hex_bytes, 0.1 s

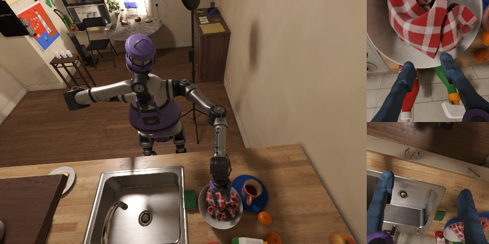R -228 669 608, 0 100 0, 100 0 6, 100. L 126 829 203, 10 93 -37, 96 0 27, 40. Camera 1004, -5 78 63, 100 6 0

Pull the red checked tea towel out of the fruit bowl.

8008008008008008000008027FB86180080080098F
